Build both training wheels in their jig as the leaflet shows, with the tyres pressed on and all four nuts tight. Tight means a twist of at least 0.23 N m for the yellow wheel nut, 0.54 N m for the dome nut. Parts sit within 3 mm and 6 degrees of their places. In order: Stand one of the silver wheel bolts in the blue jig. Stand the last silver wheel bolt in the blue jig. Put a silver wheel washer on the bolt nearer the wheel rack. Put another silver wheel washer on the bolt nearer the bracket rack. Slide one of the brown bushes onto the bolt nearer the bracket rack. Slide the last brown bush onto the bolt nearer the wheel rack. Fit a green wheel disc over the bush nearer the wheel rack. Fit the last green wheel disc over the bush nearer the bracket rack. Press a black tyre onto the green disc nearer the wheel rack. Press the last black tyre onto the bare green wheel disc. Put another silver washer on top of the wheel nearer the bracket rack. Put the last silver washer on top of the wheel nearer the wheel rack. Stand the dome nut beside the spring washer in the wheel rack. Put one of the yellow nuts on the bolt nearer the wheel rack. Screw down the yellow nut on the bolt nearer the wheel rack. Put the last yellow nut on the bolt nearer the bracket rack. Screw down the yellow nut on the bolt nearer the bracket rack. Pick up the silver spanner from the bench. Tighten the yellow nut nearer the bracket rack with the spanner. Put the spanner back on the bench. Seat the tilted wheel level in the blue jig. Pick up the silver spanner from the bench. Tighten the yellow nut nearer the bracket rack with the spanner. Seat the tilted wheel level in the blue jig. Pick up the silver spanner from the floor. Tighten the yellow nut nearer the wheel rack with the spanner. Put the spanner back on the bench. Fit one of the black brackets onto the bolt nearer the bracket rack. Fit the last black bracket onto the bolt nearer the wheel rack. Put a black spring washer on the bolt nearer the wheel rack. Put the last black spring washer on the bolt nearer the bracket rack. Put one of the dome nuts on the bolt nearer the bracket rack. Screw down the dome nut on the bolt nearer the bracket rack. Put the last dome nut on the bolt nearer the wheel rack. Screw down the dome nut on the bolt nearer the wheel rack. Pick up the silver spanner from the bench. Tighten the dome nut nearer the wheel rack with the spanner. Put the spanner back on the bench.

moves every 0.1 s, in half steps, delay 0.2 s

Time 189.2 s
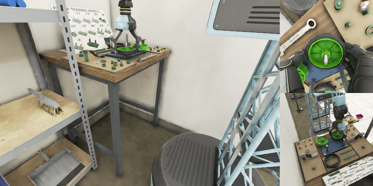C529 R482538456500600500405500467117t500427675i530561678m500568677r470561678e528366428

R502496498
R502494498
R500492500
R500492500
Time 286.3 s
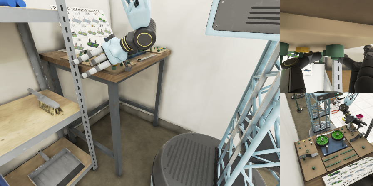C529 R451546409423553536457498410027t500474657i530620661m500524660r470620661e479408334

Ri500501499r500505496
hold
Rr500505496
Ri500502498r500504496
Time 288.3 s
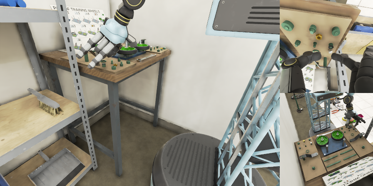C529 R462538409458588521452499412028t500473657i530622659m500524660r470625657e503368359

R514498501488502479500
R512500500487502481500
R512500500489502482500
R510502502489502484500
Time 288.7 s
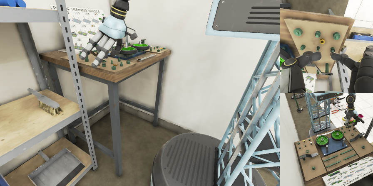C529 R466538409473595514450499413028t500473657i530622659m500524660r470625657e509362375

R508502500491500486500
R510502502491500486500
R510502500491502486500
R512502500489502482500
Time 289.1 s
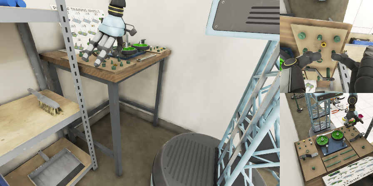C529 R468539410484598509450500413028t500473657i530622659m500524660r470625657e514361391

R516504501486502479500e521514588
R516502503486502479500
R510502500491502486500
hold
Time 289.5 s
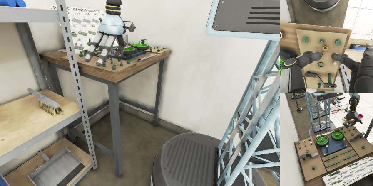C529 R471539410497600502449500414028t500473657i530622659m500524660r470625657e517363406

hold
hold
R500502500i500502498
R500512500t500501500i500504497m500499500
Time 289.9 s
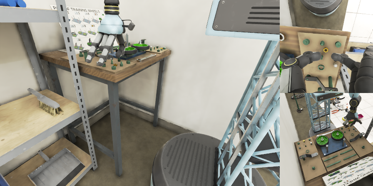C529 R472539410500600500448500414028t500473657i530622659m500524660r470625657e518364408

R500524500i500503498
R500532500i500502498m500498499r500499501
R500532498m500499500r500500501
R500522500t500501500m500498499r500499501
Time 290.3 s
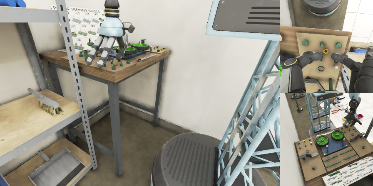C529 R472543410500600500448500414026t500474657i530625657m500524660r470625657e514366409

R500512500t500503499i500497502m500496498r500493506
R502508500i500494504m500496499r500491507
R502508500t500500501i500505496m500501501r500504496
R500508500t500499501i500506495r500508493
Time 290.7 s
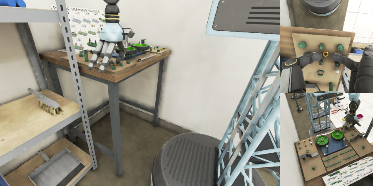C529 R472547410500600500448500414021t500476657i530617664m500520658r470617664e511369409

R500508500i500507494r500512490
Ri500505496
Ri500505496r500505496
Rr500501499
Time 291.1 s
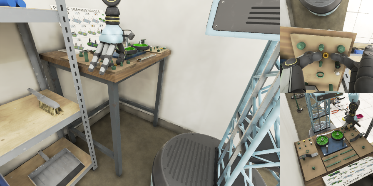C529 R472548410500600500448500414024t500475658i530620662m500522659r470623658e510370409

Rm500501501
hold
hold
Rt500503501m500497501
Rt500505501m500496501
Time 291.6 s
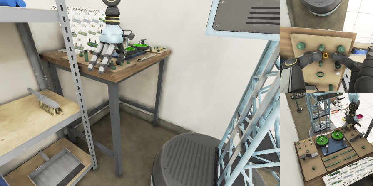C529 R472548410500600500448500414024t500475657i530625657m500522660r470625657e510370409

Rt500505500
Rt500504500m500495500
Rt500503500m500495500
Rt500503500m500495500
Rt500499500m500499500
